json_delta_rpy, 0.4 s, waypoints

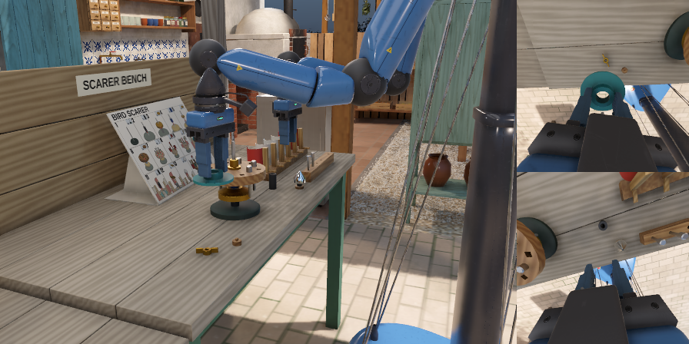R 442 -110 170, 0 1 -100, -32 -95 -1, 35. L 529 370 206, 0 0 -100, -42 -91 0, 40. Base. Camera 241 1270 464, 20 -94 -27, -98 -20 -2

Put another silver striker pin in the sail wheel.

{"right": {"position": {"x": -43.0, "y": -141.4, "z": -14.2}, "rotation": {"roll": -0.5, "pitch": 0.0, "yaw": 5.6}}, "left": {"position": {"x": 0.0, "y": 0.0, "z": 0.1}, "grip": 0.31}, "base": {"forward": -0.1, "left": -0.1, "turn_left": 0.0}}
